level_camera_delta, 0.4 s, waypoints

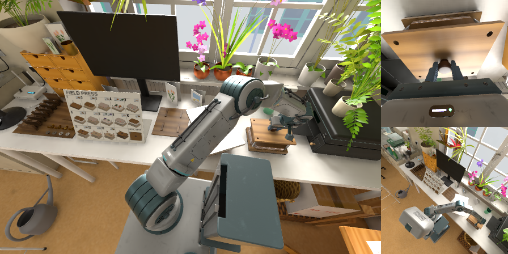R 452 645 482, 4 94 33, -99 0 11, 31. Base. Head -80 53. Camera 773, 0 80 61, 100 0 0

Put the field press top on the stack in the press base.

R501504498501500500469 B500500500
